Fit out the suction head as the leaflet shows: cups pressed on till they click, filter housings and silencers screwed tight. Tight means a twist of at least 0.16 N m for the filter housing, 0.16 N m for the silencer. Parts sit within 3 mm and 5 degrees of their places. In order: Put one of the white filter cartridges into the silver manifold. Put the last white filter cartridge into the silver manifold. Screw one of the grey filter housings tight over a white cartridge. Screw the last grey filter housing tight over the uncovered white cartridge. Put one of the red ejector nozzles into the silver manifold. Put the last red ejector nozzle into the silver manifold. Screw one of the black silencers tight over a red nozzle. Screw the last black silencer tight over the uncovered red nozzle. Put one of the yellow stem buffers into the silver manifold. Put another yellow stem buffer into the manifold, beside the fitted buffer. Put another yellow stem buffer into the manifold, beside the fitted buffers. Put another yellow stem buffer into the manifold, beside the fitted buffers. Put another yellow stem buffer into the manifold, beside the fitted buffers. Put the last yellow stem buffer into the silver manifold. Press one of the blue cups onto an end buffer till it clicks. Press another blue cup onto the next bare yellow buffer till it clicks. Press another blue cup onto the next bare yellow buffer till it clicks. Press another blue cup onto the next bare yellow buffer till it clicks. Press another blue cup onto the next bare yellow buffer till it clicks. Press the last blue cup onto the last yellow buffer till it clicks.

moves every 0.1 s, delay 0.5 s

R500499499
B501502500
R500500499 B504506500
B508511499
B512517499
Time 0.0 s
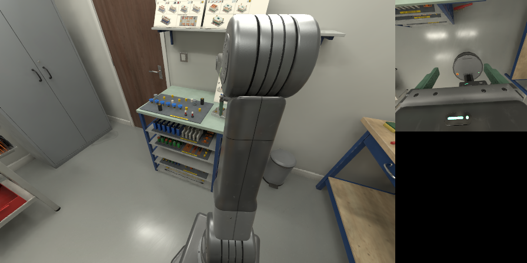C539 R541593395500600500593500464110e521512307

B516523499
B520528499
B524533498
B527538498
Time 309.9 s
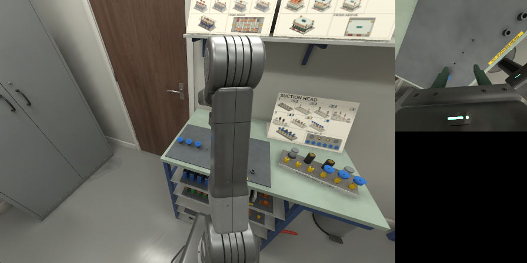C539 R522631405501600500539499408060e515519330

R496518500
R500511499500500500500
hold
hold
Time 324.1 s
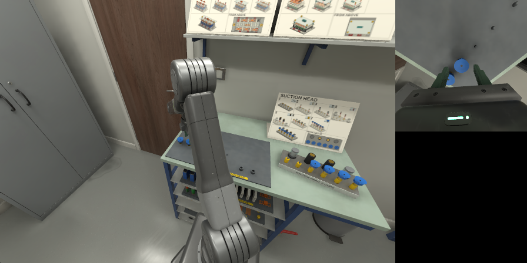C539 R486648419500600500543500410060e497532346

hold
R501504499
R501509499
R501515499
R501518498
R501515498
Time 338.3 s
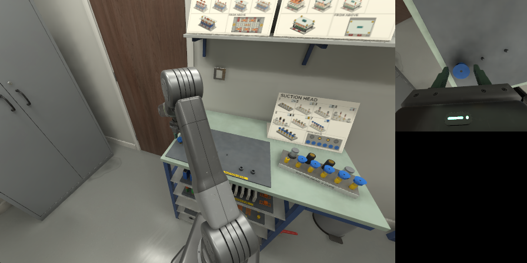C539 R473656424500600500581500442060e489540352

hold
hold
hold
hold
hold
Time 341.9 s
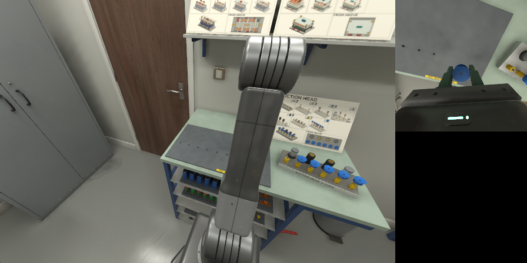C539 R574629394500600500600500503038e534519327

R544505485500493500500
R535506488500494500500
R524508492500496499500
R513508496500498499500
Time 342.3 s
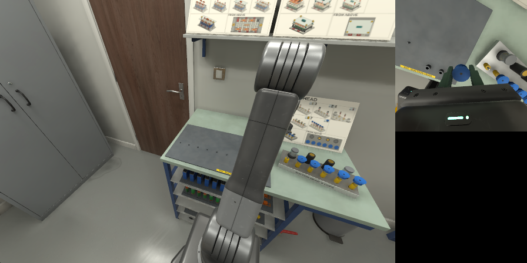C539 R596630387499600500599501516038e544522328

R504507498
R500504499
hold
hold
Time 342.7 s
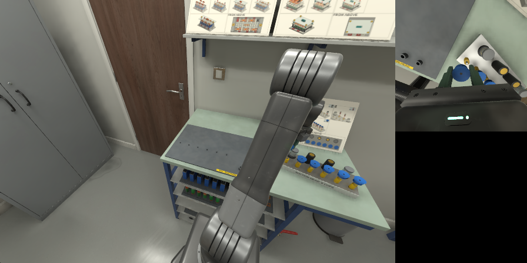C539 R613632382499600500597501525038e555526330

hold
hold
hold
R497499500
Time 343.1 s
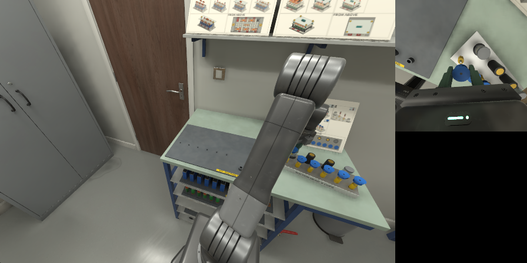C539 R619635380500600500596500528038e557527331

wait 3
R499504499
R500510499
R500515499
R499516499
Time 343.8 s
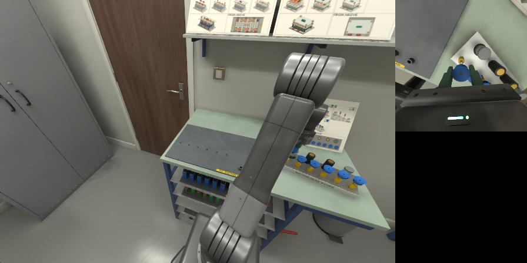C539 R618635381500600500596500528038e557527331

R499514500
R499511499
R499509499
R499507499
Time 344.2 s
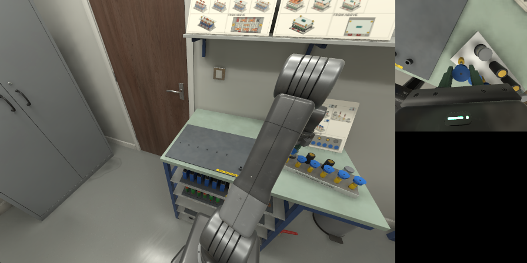C539 R618638381500600500596500528038e558528332

R499505499
hold
hold
R499501499
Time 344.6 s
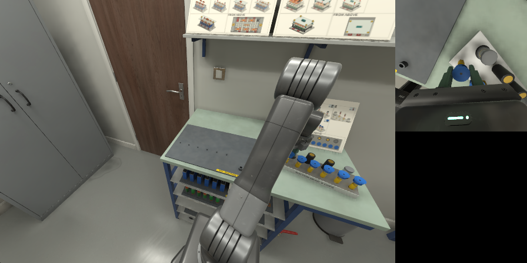C539 R618645381500600500596500528038e560530334

R499498499
R499497499
hold
hold
R499498499
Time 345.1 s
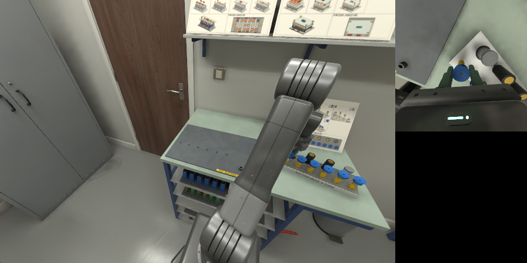C539 R618645381499600500596501528038e561531335

R499499499500500499514
hold
hold
hold
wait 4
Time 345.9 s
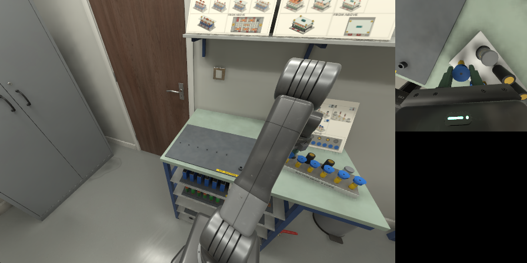C539 R618645381500600500596500528038e560531335

R499492499
R499484499
R500474499
R500469499500501500500
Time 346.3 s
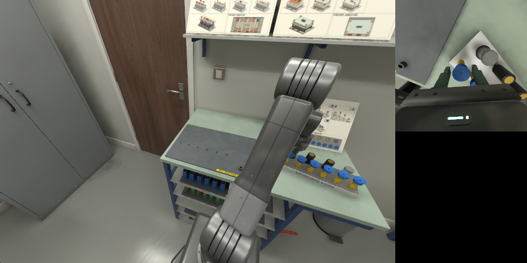C539 R618645381500600500596500528052e560530335

R503472497500507500500
R508479495500513500523
R512484493500517500500
R515486492500519500500
R516488491500519500500
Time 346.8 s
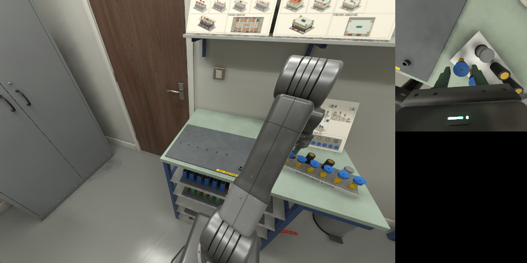C539 R618639381500600500596500528052e558528332

R517490491500519500500
R517492491500519500500
R517492491500518500500
R518492490500518500500
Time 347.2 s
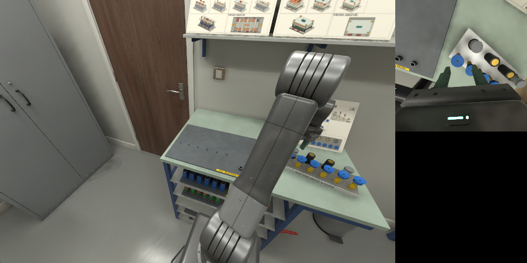C539 R622629379500600500599500511058e557526329

R517493490500518500500
R514495492500516500500
R510496494500512500500
R505497497
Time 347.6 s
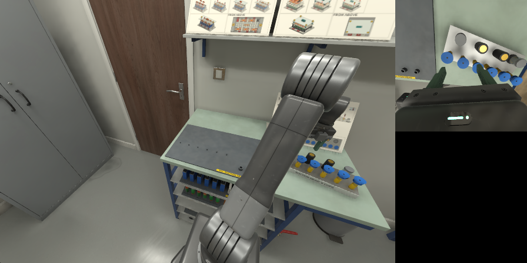C539 R629625375500600500598500482075e560527327

hold
hold
hold
hold
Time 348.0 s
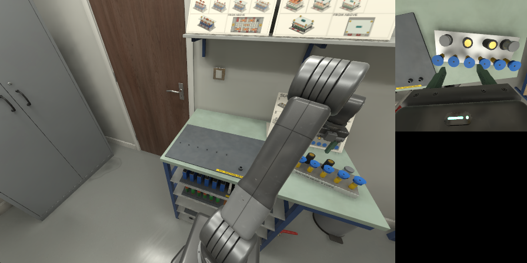C539 R636622372500600500591500459075e564528326

hold
hold
hold
hold
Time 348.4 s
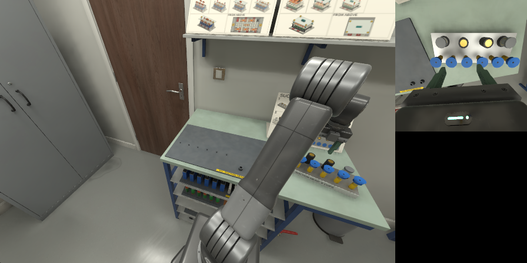C539 R639621371500600500588500453075e565528326

hold
hold
hold
hold
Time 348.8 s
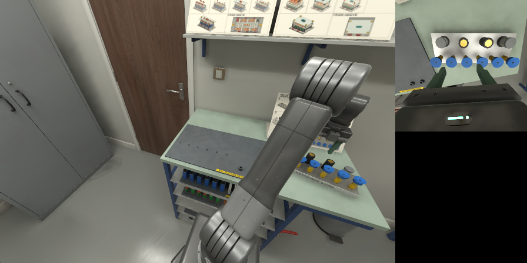C539 R639621371500600500588500453075e565528326

hold
hold
hold
hold
